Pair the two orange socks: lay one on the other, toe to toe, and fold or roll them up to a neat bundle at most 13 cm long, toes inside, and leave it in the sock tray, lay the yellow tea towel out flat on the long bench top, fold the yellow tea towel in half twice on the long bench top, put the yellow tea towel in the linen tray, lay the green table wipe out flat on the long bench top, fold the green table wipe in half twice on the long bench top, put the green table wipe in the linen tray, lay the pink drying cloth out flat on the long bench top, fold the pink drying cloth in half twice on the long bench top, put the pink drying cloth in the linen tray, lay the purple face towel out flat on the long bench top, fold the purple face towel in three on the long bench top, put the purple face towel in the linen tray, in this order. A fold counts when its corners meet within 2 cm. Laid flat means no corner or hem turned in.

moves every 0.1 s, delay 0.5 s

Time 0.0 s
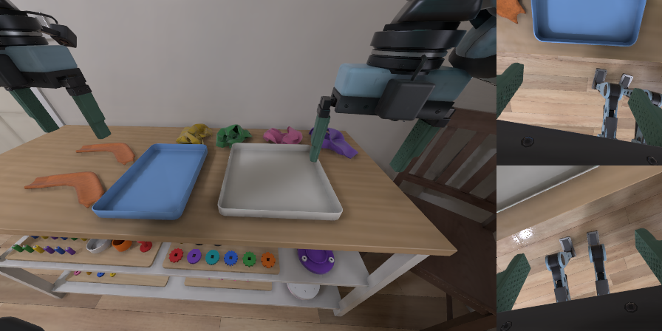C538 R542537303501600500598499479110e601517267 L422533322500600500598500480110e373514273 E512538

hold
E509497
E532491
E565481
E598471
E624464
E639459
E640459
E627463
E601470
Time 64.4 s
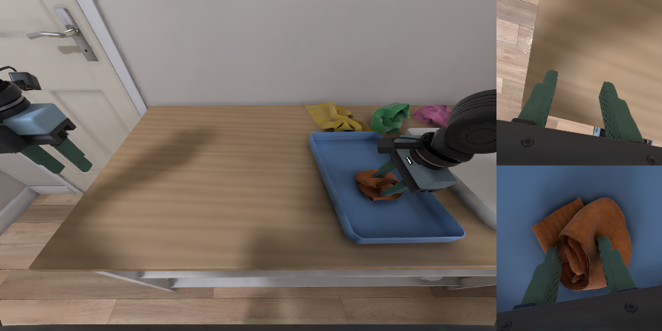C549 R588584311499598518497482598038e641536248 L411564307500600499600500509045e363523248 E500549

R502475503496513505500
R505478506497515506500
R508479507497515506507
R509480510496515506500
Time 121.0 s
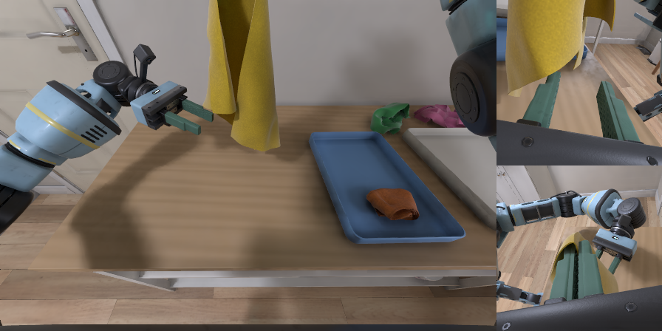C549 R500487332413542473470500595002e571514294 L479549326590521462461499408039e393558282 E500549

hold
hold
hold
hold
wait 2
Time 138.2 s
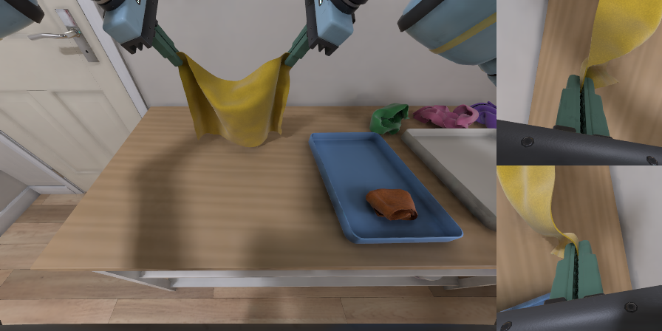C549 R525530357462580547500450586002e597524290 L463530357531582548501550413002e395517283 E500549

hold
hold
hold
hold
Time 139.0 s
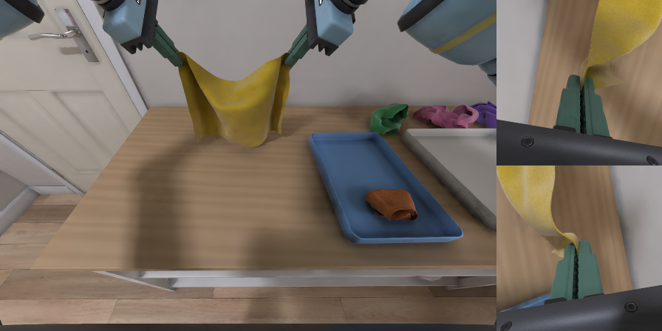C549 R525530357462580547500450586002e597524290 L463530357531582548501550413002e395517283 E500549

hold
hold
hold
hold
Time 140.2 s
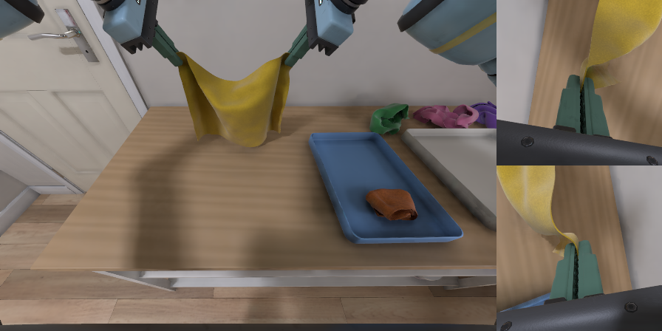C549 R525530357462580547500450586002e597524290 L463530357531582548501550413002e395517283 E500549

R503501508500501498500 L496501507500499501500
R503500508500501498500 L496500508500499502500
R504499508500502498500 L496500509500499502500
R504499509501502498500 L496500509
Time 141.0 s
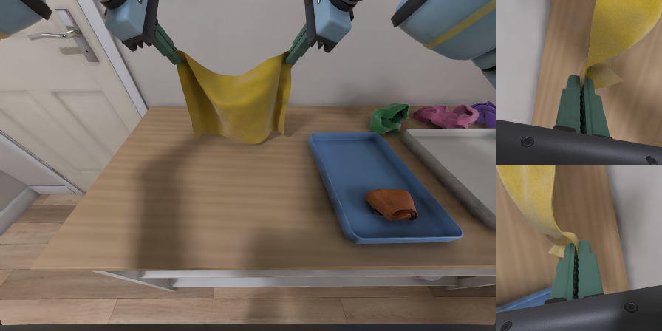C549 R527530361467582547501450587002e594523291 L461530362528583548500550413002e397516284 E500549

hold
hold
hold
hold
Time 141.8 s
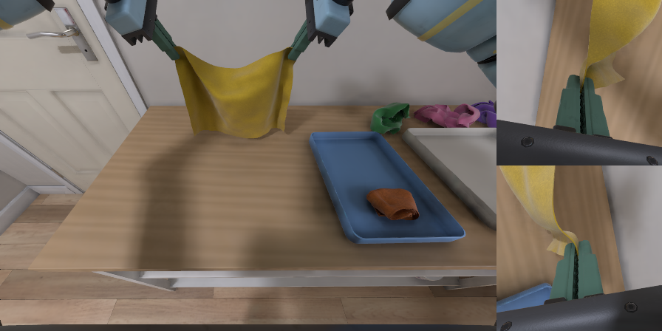C549 R528529364469582548501450586002e592522291 L459529364526584549501550413002e399514284 E500549

hold
hold
hold
hold
hold
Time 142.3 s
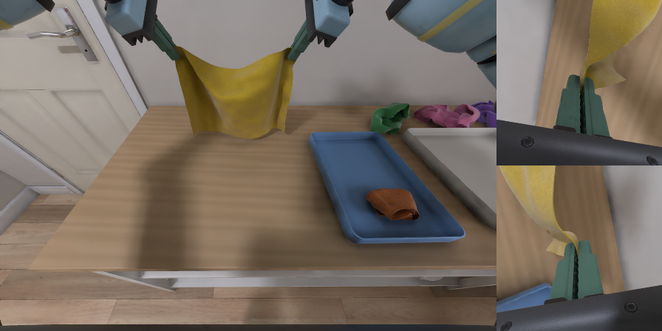C549 R528529364469582548501450586002e592522291 L459529364526584549501550413002e399514284 E500549

R501499503501500500500 L498500503501500500500
R502499507502500499500e499496499 L495499507
R502499511502501498500 L493499511502500501500
R503499513502501498500 L493499514503500501500
R502499514503501499500 L495500515503499501500
R501499515504501499500 L497500516503499501500
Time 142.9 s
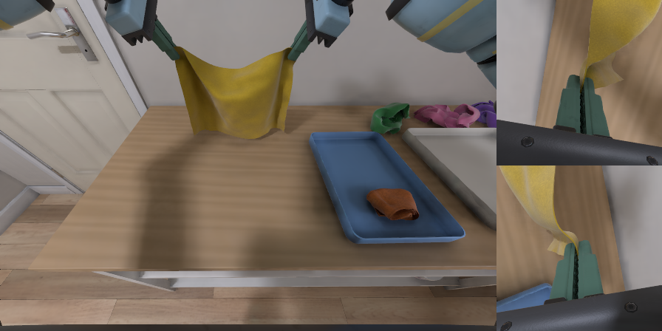C549 R528529364469582548501450586002e592522292 L459529364526583549501550414002e399514284 E500549

R501501515504501499500 L499501515503500500500
R500503514503500500500 L499503514503500500500
R500504510502500500500 L500504511503500500500
R500504506502500500500 L500504506
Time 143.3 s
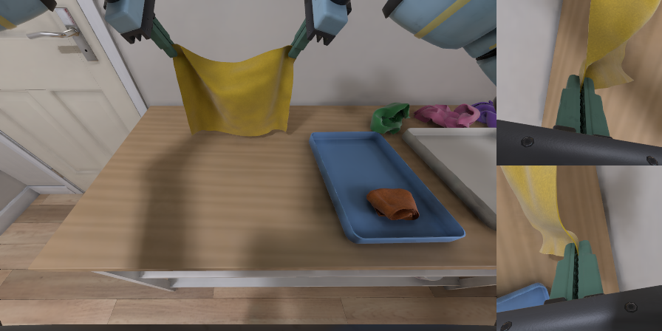C549 R529529369472581551500447585002e589520292 L456529369525582551500553415002e400515285 E500549

R500506498 L500506497
R500510491 L500510490
R501514485 L500514485
R500516481 L499516482
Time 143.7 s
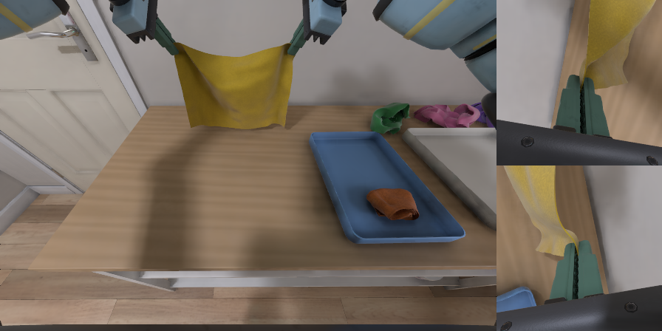C549 R529530375473579554500443582002e587521293 L456530376524580555500556417002e403516287 E500549

R500517479 L499517480e481505490
R500517479e518507494 L500517479500500500500
R500517480 L500516479
R500515480 L500515479
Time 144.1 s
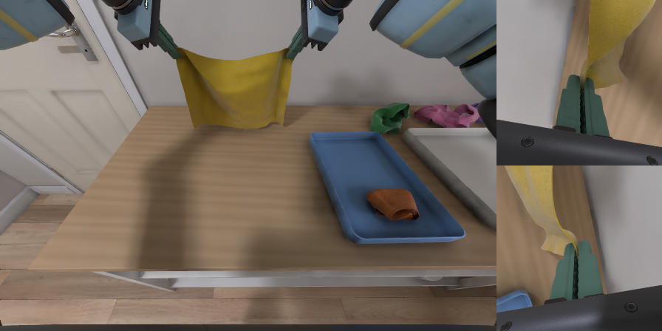C549 R529533373473578556500442581002e591524292 L456533374524579556500557418002e399518286 E500549

R499518480 L500518479
R499517480 L500518480
R500517480 L500518481
R500517480 L500517481
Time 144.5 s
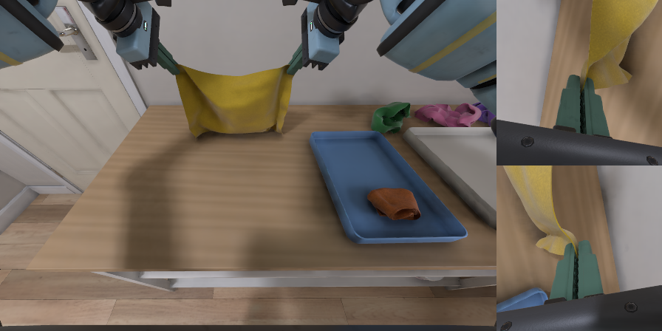C549 R529540364473578556501442581002e599527289 L456540365524579556500558418002e391520281 E500549

R500517481 L500518480
R500518481499500500500 L500518480
R500518482 L500518481499500500500
R499519482499500500500 L500519482
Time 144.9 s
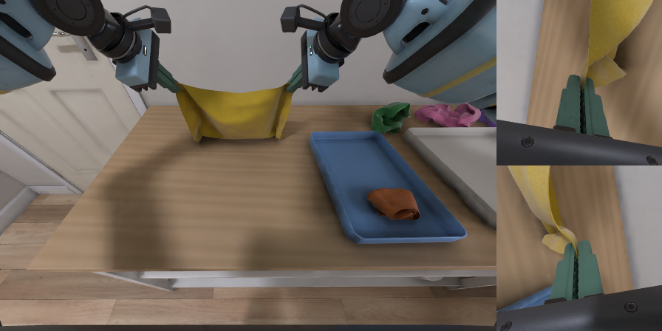C549 R529548354473578556501442581002e605532287 L456548355524579556500558418002e385524277 E500549

R500519482 L500520483499500500500
R500519482499500500500 L499520483499500500500
R500519481 L500518482498500500500e492504492
R500518480498500500500 L500517482
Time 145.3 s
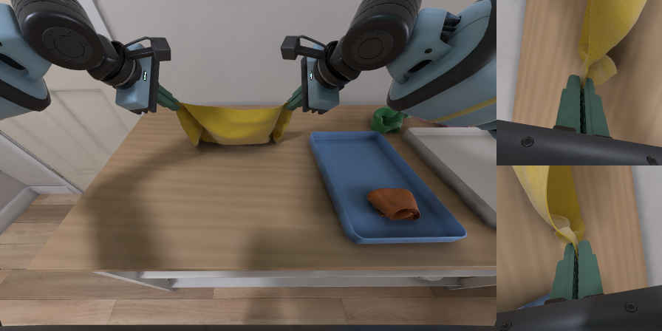C549 R529555347473579556501442582002e609536285 L456555348524579556501558418002e380528274 E500549

R500518480 L500517481498500500500
R500520480498500499500 L499519481498500500500
R499518480498500500500 L500518480498500500500
R499518481497500500500 L501519480498500500500
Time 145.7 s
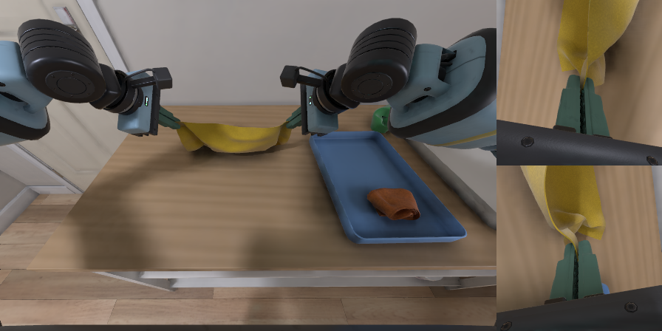C549 R529564338473579555501443582002e612540283 L456565339524580554501556417002e376531270 E500549

R500518481 L501518480498500500500
R501518481498500500500e505505496 L500518480498500500500
R501518481497500500500 L499518480497500500500e494504493
R500518480497500500500 L500519480497500500500
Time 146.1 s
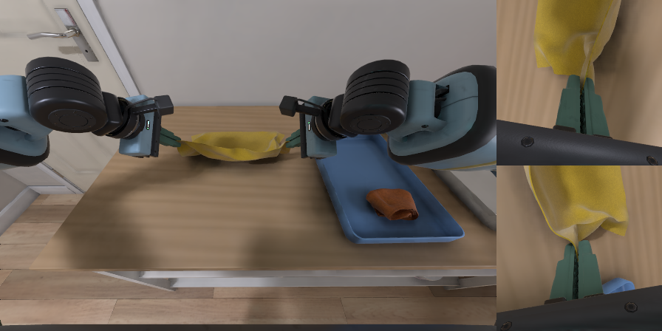C549 R528572331473581553501445584002e615544281 L455572332524581553501554416002e373535267 E500549

R500518480497500500500 L500518480497500500500
R500519480497500500500 L500519478496501500500
R500517479497500500500 L500516478497501500500
R500516478497500500500 L500514479498500500500
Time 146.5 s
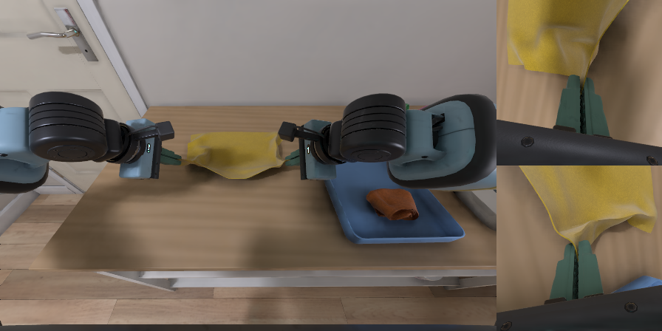C549 R529579322473582550501448586002e617547279 L456579323524583550501552414002e371537265 E500549

R500511482 L500510483498500500500
R500507488499500500500 L500506488
R500503494 L500503494
hold
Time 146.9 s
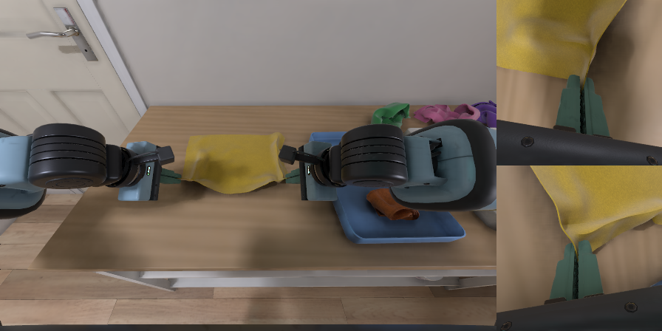C549 R529588312473585546501452588002e618551277 L456588313525585546500547412002e369540262 E500549

R500501500499500500500
hold
hold
R500500500500500500514 L500499500500500500510
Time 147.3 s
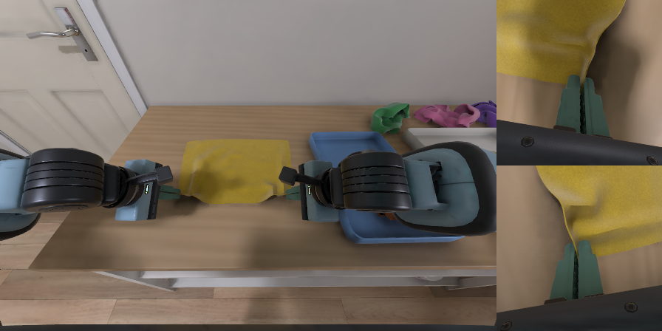C549 R528591307473585545501454589002e619553276 L456591307525586544500546411002e368541260 E500549

R500499500500500500520 L499499500500500500520
R502499500 L498498499
R504498499 L496498498
R509497497 L491497498
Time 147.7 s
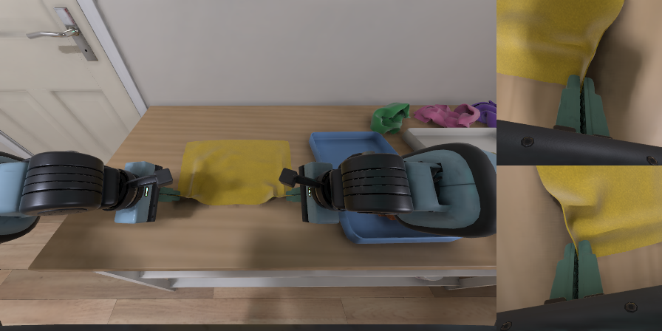C549 R528591307473585544501454589002e619553276 L456591307525586544500546411002e368541260 E500549

R513495497 L487496498
R515490498 L485491498
R514486500 L486487500
R511487506498500499500 L489486505498499501500
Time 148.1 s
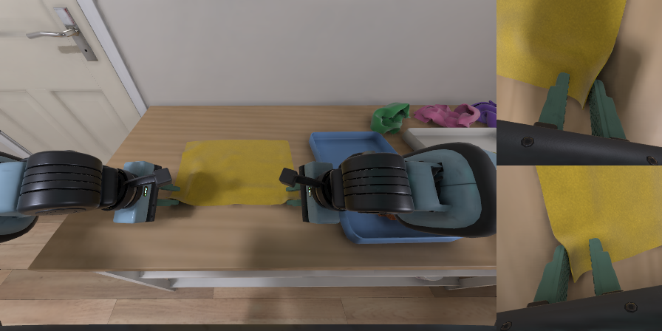C549 R529591306473585544501454589022e620552275 L455591307525586544500546411022e367541259 E500549

R508489512496500498500 L492488512496499501500
R507487519495501497500 L493488519495500502500e506490510
R507485523494501497508 L492486523494499502508
R508483524493501497500 L491484524493499502500
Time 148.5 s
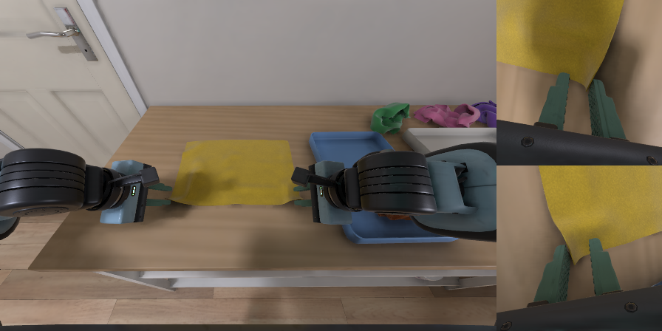C549 R535587305473585544501454589022e625550271 L449587306525586544500546411022e364540253 E500549

R509483524493502497500 L491484523493499502500
R509482524493502497500e491485510 L492484523493499503500
R509483522493501497500 L493485522493499503500
R507487518495501497500 L495488518495499502500
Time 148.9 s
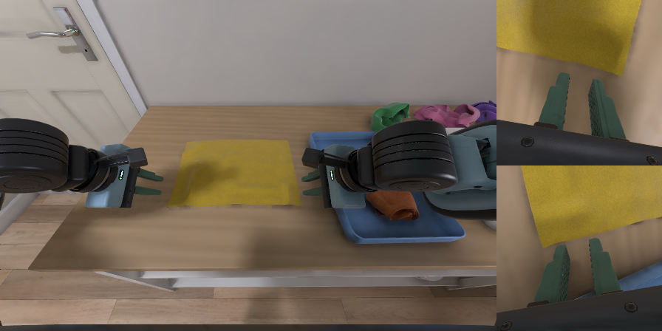C549 R538582311476589539500459591022e624545272 L446582312522589539500540409023e365536256 E500549

R504492512497501498500 L496491512497500501500
R502496506 L498496505
hold
L500500500
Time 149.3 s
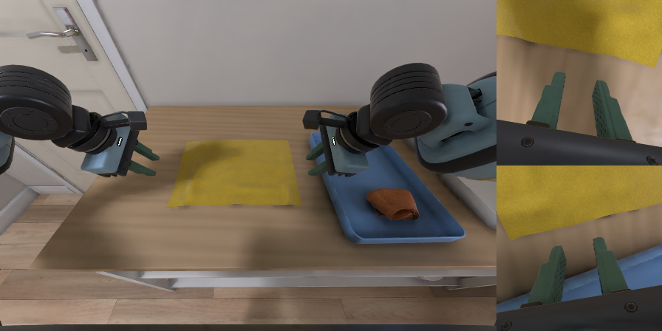C549 R543573323481594529500471596030e620540276 L442574323518594528500529404030e370533263 E500549

hold
hold
hold
R498501507499500499500 L502500507499499501500
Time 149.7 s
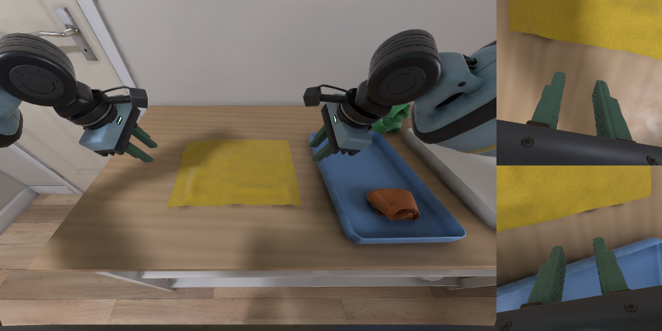C549 R544571326483595526501474596030e618538278 L441572326517595526500526403030e372532265 E500549

R496501515497500498500 L505500515497499502500e512493514
R493502522495500498500 L507502521495500502500
R492503526495500498500 L508503525495500503500
R492506526495500497500 L509505526494500503500
R493506526494501496500 L510504526494499503500
R492507526494501496500 L509507525494499504500
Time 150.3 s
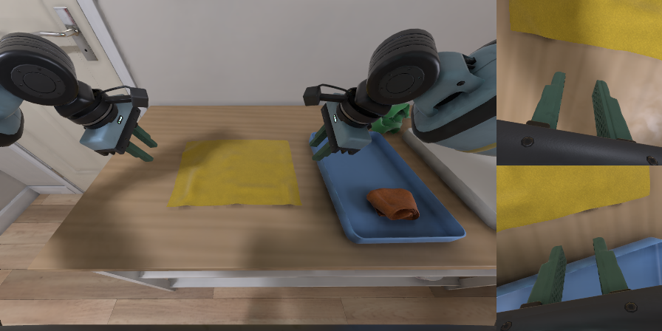C549 R543571328484595525501475597030e616538280 L441572329516596525500525403030e374531268 E500549

R491509526494500496500 L508509525494500504500
R492511526493500496500 L508511524494500504500
R493513525493501496500 L508513523493499505500
R494516522493501495500 L507517522492499505500
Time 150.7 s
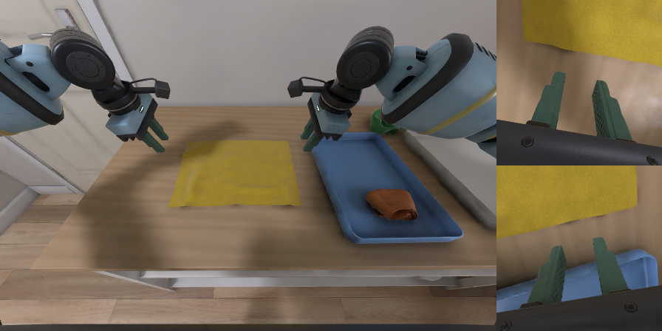C549 R540574339488598517500483599030e605538287 L445574339512598516500516401030e385530279 E500549

R495519520492500495500 L507519520492500505500
R496522518494500496500 L506522517494500504500
R497524514497501498500 L504524514497500502500
R498520509499500499500 L503521509
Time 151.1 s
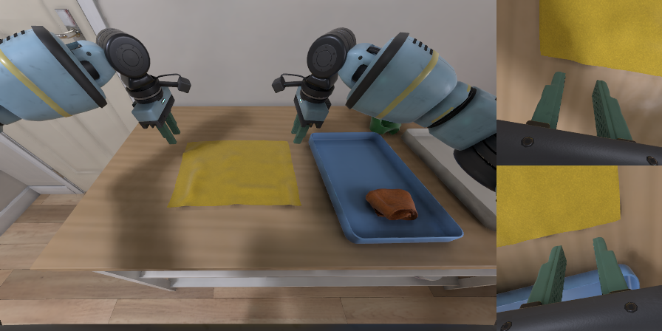C549 R536578352494600505500495600030e590538294 L449579351505600505500505400030e399531288 E500549

R498514505 L502514505e505503502
R499510503 L501509501
R500508501 L500506500
R500506500 L500506500
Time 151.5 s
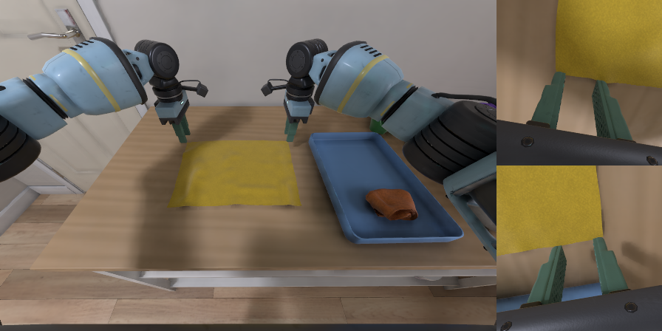C549 R534587359500600495501505600030e574540297 L451588359500600495500495400030e413535294 E500549

R501507499 L499507500
hold
hold
hold
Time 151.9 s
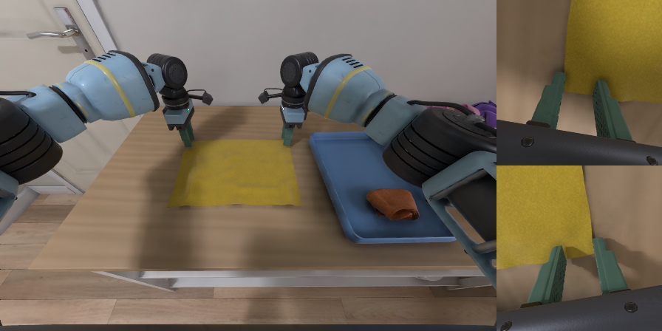C549 R534591361500600495500505600030e572542298 L452592359500600495500495400030e415536295 E500549

R500503499500501500495 L499503499499499501495
R500502498500501500490e504498500 L499503498499499501490
R500502497 L500502497
R500502496499500499495 L500502496500500500495
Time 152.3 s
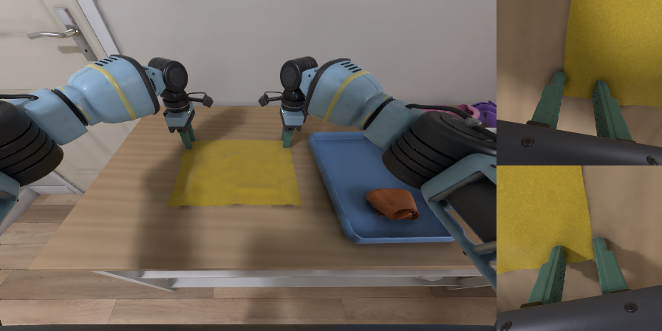C549 R534593361500600495500505600030e572543298 L452594360500600496500496400030e414537295 E500549

R500502496 L500502496
R500502497500500500495 L500502496499500500495
R500502497 L500502497
R500502496499500500497 L500502497500500500497
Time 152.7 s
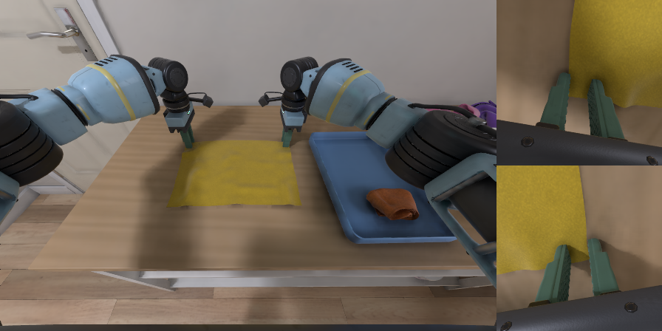C549 R534593360500600496501504600020e574542297 L452594359500600495501495400020e414537295 E500549

R500502496 L500502496
R500502497499499500495 L499502496499500500495
R500502497 L500502497
R500502497500500500500 L500502498
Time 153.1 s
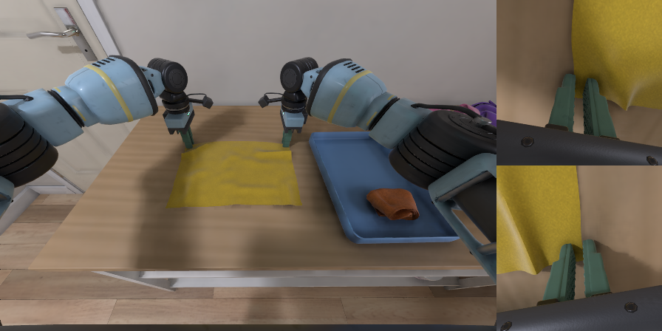C549 R534593358500600496501504600005e575542297 L452594358500600495501495400005e413537294 E500549

hold
hold
hold
hold
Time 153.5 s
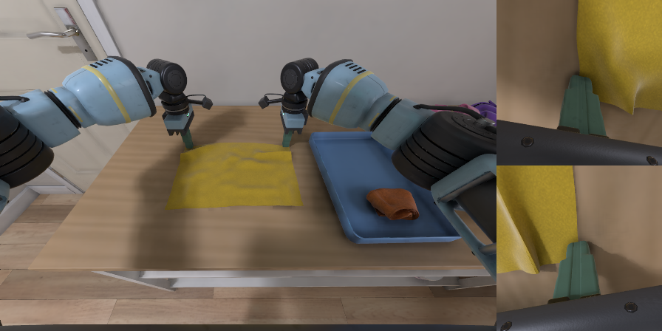C549 R534593357500600495500505600000e576542297 L452594356500600495501495400000e411537294 E500549

hold
R500502500504500500500 L499502499504500500500
R500502500507500500500 L499502499508500500500
R500502499509500500500 L499502499509500500500
R500502500509500500500 L499502501508500500500
R500503504 L500502504505500500500
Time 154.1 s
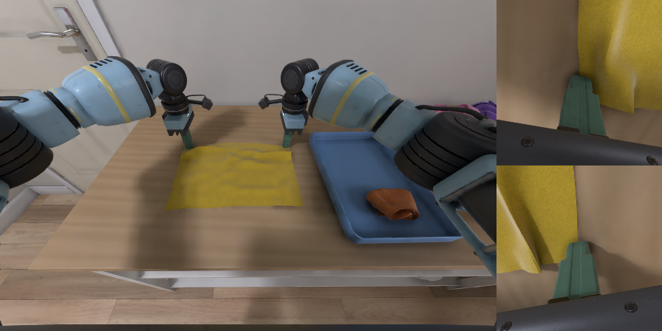C549 R534593357500600496501504600000e577542297 L452594356500600495501495400000e411537294 E500549

R500503508 L500502507
R500503510 L500502510
R500503510 L500502511
R500503511 L500502511
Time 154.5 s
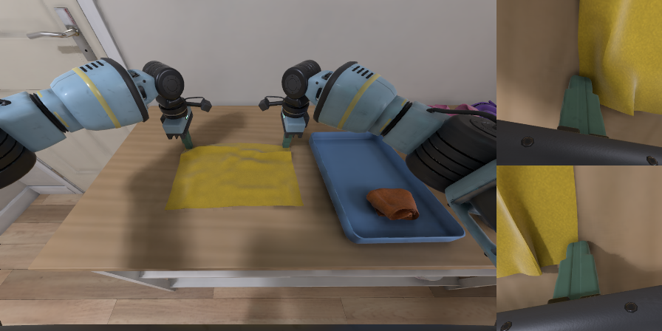C549 R534593357500600508500492600000e584543296 L452594356500600507501507400000e405537291 E500549

R501502511 L500502510
R500498507497500500500 L500497506497500501500
R500493501494500500518 L500492501494500501518
R499490496495500500500 L501490497495501500500
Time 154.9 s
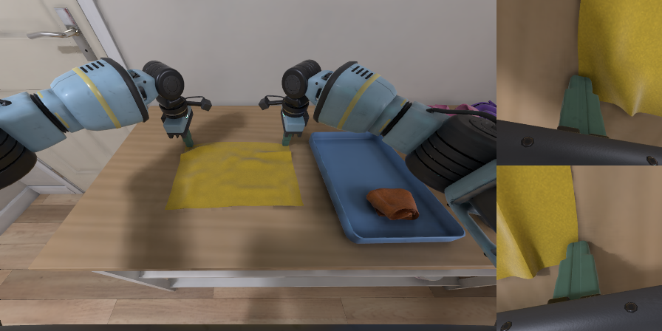C549 R534593360500600509500491600000e581543296 L452594360500600509501509400000e407537292 E500549

R500491493497500500529 L500491494497500500532
R500494490 L500493491e494493498
R500496489e511496498 L500496490
R500498493 L500498493
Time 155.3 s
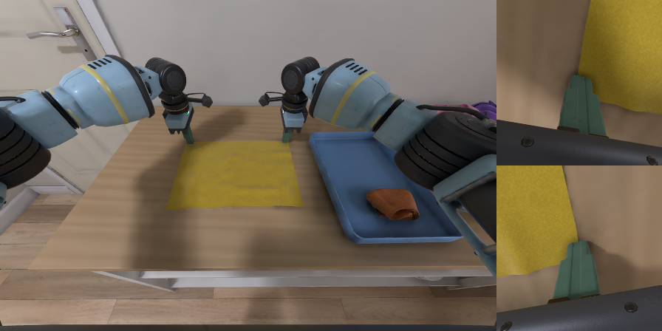C549 R534592363500600504500496600003e575542297 L452592362499600504501504400000e412536294 E500549

hold
hold
hold
hold
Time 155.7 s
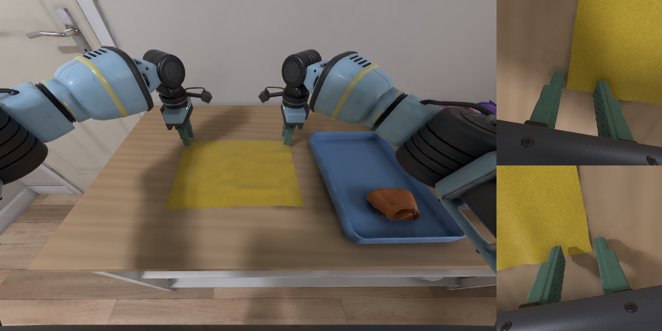C549 R534589359500600501500499600032e578541297 L452589358499600502501502400032e410534293 E500549

hold
R499501497 L499501497
R498502495500500500504 L499503494500500500504
R498503495 L499504493
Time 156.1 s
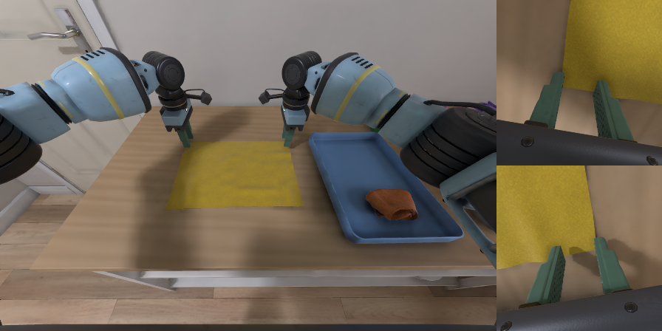C549 R534589359500600501500499600032e578541297 L452590358499600501501501400032e409534293 E500549

R498505496 L500505494
R499506498 L500506497
R500507499 L500507499
R501508500 L500508500
R500508500 L500508500
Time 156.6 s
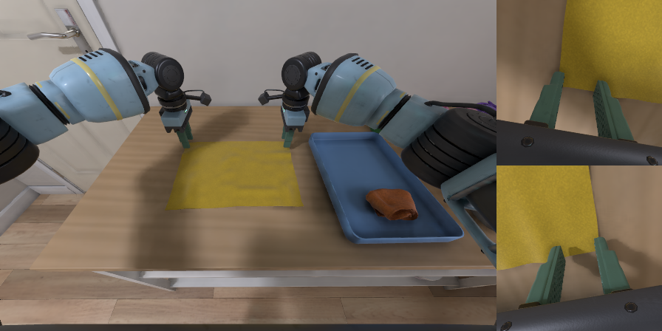C549 R533590357500600501500499600036e580541297 L452590356499600501501501400036e407534292 E500549

R500505500
hold
hold
R500502499500500500495 L500502499500500500495
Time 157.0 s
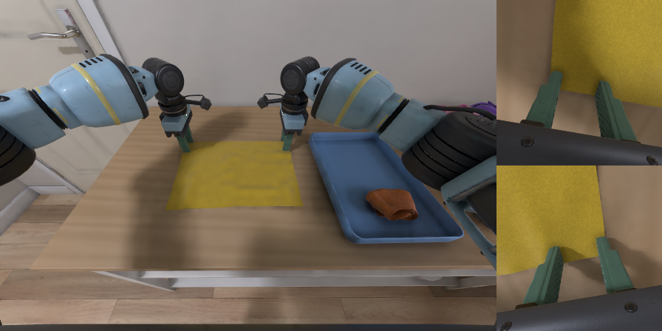C549 R533593356500600501500499600036e580543296 L451593355499600501501501400036e407536292 E500549

R500502498500500500490 L500501497500500500490
R500502497 L500501497
R499502497500500500495 L500501498500500500495
R500502497 L500501497
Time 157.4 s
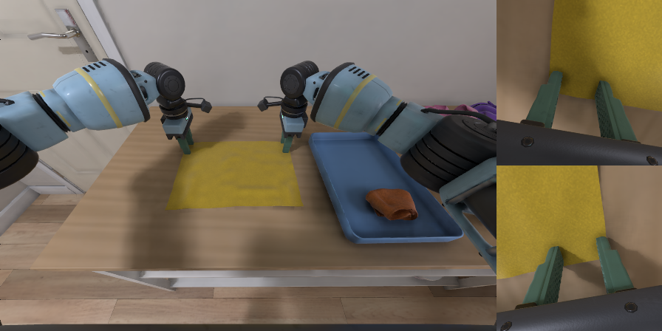C549 R533594356500600501500499600036e580543296 L451594355499600501501501400036e407537292 E500549

R500502497500500500494 L499501497500500500495
R500502497 L499502497
R500502497500500500495 L500502498500500500495
R500502497 L500502497
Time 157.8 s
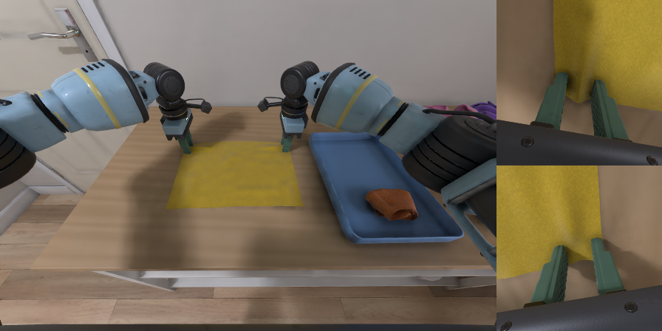C549 R533594355500600501500499600021e581544296 L452594354499600501501501400021e406536292 E500549

R500502497499500500497 L500502497500500500497
R500502497 L500502497
R500502497500500500495 L500501497499500500495
R500502497 L500501497
